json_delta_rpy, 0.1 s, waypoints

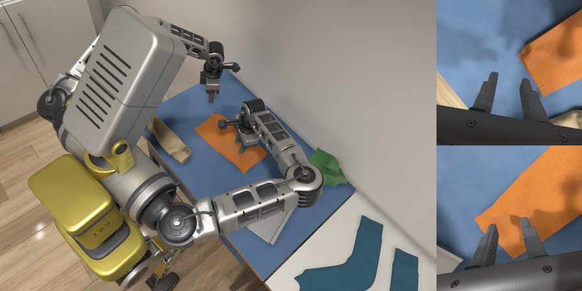R 447 -115 886, -1 2 -100, 49 87 2, 33. L 532 109 894, 1 -3 -100, -72 -70 1, 33. Base. Camera -84 -361 1789, 45 28 -85, 67 -73 11

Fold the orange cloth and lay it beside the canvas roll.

{"right": {"position": {"x": -29.7, "y": 19.2, "z": 3.7}, "rotation": {"roll": -1.2, "pitch": -0.5, "yaw": 15.6}}, "left": {"position": {"x": -8.6, "y": 7.7, "z": 6.3}, "rotation": {"roll": 1.3, "pitch": 0.4, "yaw": 12.3}, "grip": 0.31}, "base": {"forward": -0.3, "left": 0.0, "turn_left": 0.0}}
